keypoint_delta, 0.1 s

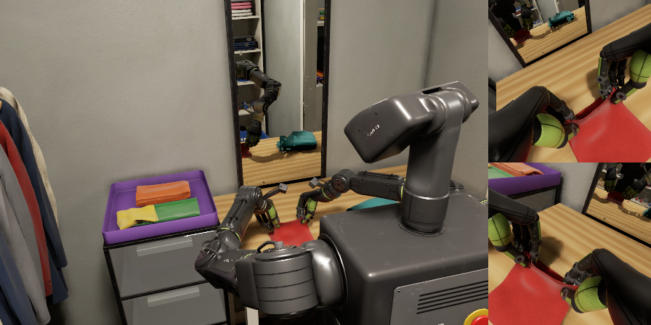R 162 719 1127, -34 93 -15, -44 -1 90, 0, tips 16 41 123, 21 55 125, 4 52 125, -12 49 122, -28 51 110. L 69 720 1105, 36 93 1, 0 1 -100, 0, tips 18 -43 124, 21 -55 126, 4 -52 125, -13 -47 122, -27 -50 109. Base. Camera 1580, -2 40 92, 100 6 0

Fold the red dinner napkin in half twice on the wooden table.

R498509510502498490502500490t500505498i500496499m500498499r500500500l500500500 L498509510502498490502500490t499486494i499510496m501503498r500500500l500500500 B500500500
